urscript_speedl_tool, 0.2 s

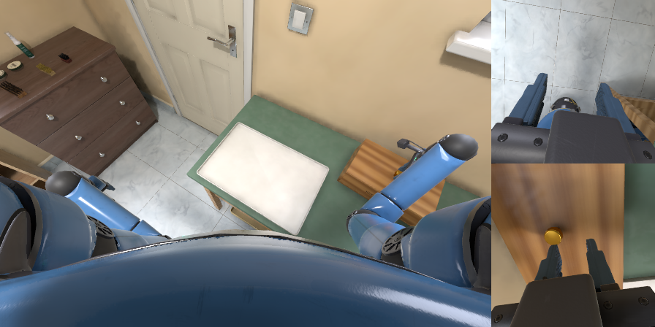R 590 655 290, 10 99 9, -61 13 -78, 35. L -551 700 222, -25 95 17, 57 1 82, 66. Base. Camera 817, 0 89 46, 100 0 0

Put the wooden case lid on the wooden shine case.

speedl(in_tool([-0.042, 0.187, -0.058, 0.36, 0.10, 0.00]), a=5) # right
rq_move(92) # right
speedl(in_tool([0.000, 0.000, 0.000, 0.00, 0.00, 0.00]), a=5) # left
rq_move(77) # left
set_base([0.000, 0.000, 0.00])
